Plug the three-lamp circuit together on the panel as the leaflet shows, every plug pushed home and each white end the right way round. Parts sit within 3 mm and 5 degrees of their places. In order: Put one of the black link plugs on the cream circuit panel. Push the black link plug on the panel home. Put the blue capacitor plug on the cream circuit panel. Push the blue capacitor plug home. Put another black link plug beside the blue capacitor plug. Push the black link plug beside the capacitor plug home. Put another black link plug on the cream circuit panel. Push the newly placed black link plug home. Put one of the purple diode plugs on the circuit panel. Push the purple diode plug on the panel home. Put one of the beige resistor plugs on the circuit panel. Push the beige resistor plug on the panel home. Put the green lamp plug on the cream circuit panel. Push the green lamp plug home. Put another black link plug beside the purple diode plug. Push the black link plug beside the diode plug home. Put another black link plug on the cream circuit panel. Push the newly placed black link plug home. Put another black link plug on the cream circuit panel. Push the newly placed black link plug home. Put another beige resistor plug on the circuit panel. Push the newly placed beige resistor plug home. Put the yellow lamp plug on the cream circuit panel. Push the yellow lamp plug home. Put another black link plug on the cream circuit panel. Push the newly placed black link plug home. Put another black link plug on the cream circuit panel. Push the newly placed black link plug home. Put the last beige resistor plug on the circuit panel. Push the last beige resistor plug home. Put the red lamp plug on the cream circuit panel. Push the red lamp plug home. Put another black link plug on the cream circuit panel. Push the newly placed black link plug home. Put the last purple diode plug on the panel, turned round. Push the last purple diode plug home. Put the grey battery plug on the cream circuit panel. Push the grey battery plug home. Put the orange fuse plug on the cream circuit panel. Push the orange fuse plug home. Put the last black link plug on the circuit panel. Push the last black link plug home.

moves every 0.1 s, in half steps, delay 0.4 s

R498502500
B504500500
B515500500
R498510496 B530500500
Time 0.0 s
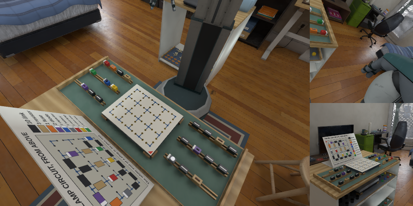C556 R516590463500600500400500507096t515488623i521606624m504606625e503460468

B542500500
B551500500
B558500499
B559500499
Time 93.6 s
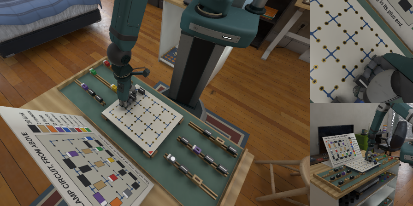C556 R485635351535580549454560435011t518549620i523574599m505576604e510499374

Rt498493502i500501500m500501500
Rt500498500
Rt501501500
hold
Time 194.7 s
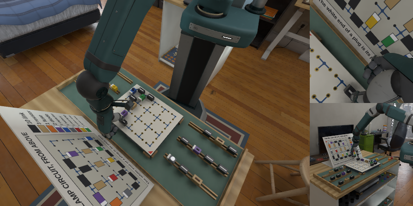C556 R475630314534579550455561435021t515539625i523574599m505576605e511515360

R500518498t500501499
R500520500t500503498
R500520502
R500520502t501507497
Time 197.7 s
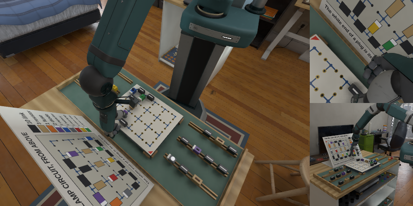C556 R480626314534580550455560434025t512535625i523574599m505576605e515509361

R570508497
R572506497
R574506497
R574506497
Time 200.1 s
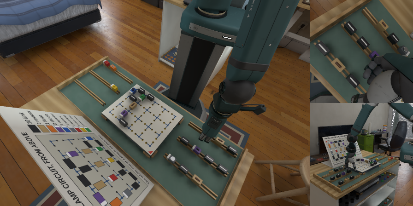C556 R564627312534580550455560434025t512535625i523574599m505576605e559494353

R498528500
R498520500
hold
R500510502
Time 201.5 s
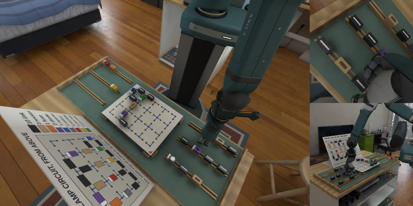C556 R565636312534580550455561434025t512535625i523574599m505576605e559500349

R500518500
R500512502
R502508502
hold
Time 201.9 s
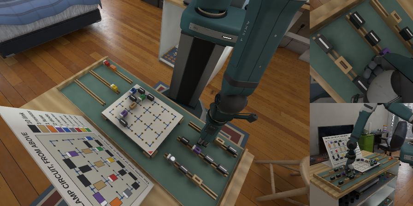C556 R565639312534580550455561434025t512535625i523574599m505576605e559502347

hold
hold
Rt503510497
R500508502t504510497
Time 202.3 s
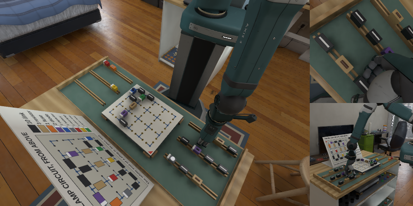C556 R565639312534580550455560434025t512535625i523574599m505576605e559502347

Rt504510497
Rt504509497
Rt503509496
Rt502509496
Rt502509495
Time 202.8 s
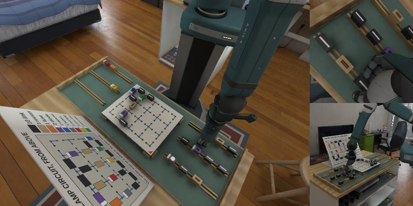C556 R565639312534580550455560434016t515544622i523574599m505576605e560502347

Rt502509495i500499500
Rm500499500
Rt503508496
hold
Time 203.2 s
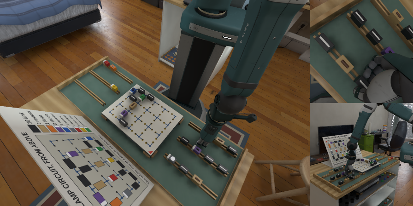C556 R565639312534580550455560434011t517549620i523575599m505577605e560502347

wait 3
R500504500
R500500500
R500496500
R500494500
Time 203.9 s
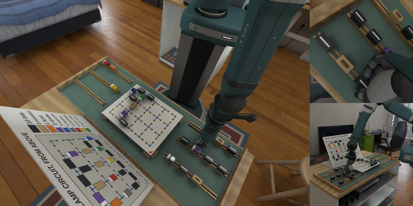C556 R565639312534580550455560434011t518549620i523575599m505577605e559502347

R500490502
R500484502
R496480502t501508496
R491480505
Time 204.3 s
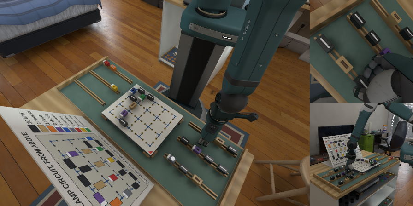C556 R565637312534580550455560434011t518549620i523575599m505577605e560500348

R483480510
R474480517
R461482523
R451486528
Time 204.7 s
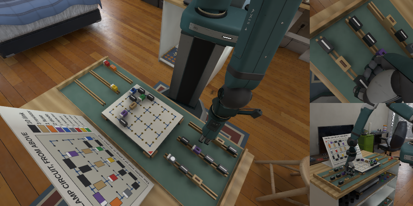C556 R564631313534580550455560434011t518549620i523575599m505577605e559496351

R444492535
R440496540
R439500542
R438504540
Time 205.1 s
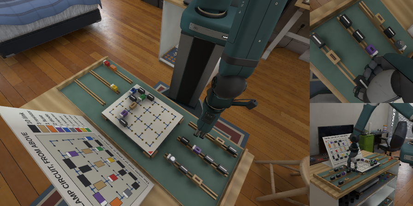C556 R555625319534580550455560434011t518549620i523575599m505577605e555491356

R440506538
R442506537
R440506540
R441508542
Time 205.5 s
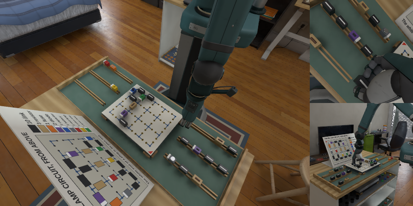C556 R543624327534580550455560434011t518550620i523575599m505577605e546487361

R440508540
R444508535500498500500
R452510532
R463512525
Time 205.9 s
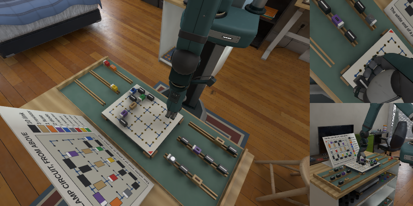C556 R530624335534580550455560434011t518550620i523575599m505577605e538486366

R474518517
R483526510
R491532505
R496534502
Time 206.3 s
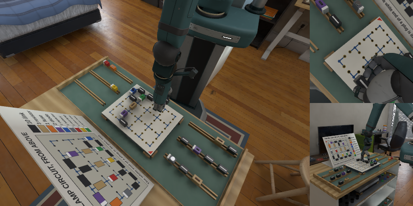C556 R518624343533580550456560434011t518550620i523575599m505577605e531486369

R500532500
R500528498
R500520498
R500514500
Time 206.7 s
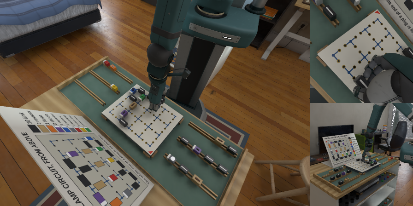C556 R516630344534580550456561434011t518550620i523575599m505577605e528490368

hold
hold
hold
R502508500
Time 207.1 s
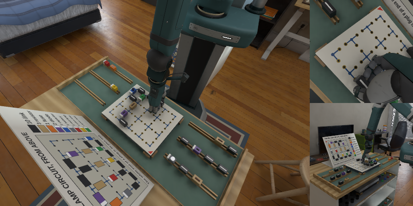C556 R516632344533580550456560434011t518550620i523575599m505577605e527492366

hold
R502510500
R502512502500502500500
R500514500
R500514500
R500514500
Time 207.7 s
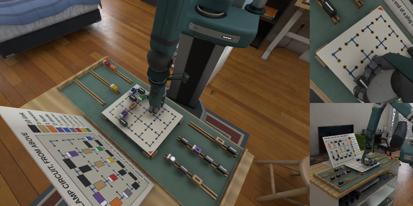C556 R517632344533580550456560434011t518550620i523575599m505577605e527492366

R500512502
R500514502
hold
R500512502
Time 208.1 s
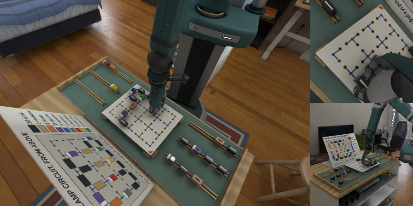C556 R517633344534580550455560434011t518550620i523575599m505577605e527493365

Rt502508496
hold
hold
Rt499490504i500499500m500499500
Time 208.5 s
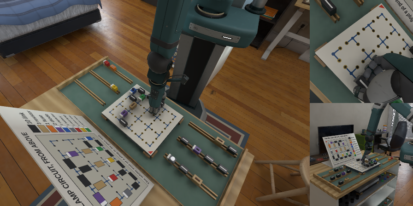C556 R517634344534580550455560434011t518550620i523575599m505577605e526493365

Ri500499500
Rt499490504i500501500m500501500
Rt498490503i500501500m500501500
R500508500t498495501
Rt499499500
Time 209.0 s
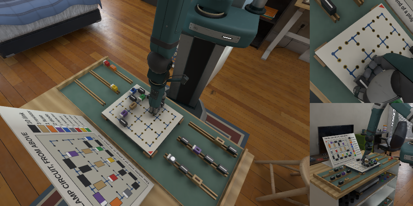C556 R517634344534580550455560434014t517546622i523574599m505576605e526494365

hold
Rt500502500
hold
Rt500501500
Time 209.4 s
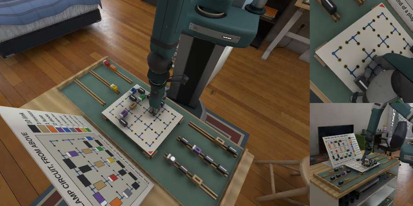C556 R517635344534580550455560434024t515537625i523575599m505577605e526494365

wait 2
R500506498
R500504498t500499500
R500500498t499500500
R498494498t500501500
R496492497
R495494493
R490498485
